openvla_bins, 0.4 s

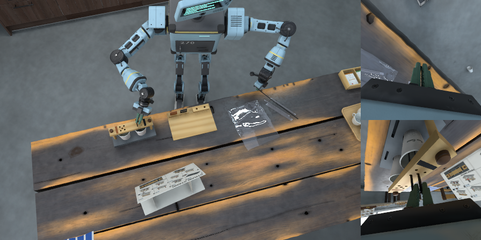R -272 10 1939, -31 86 40, 90 41 -16, 9. L 578 -234 2216, 0 40 92, 70 -66 28, 5. Base. Camera 2741, 0 -40 -92

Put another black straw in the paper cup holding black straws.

128 128 128 128 128 128 22 127 127 127 128 128 128 0 128 128 128
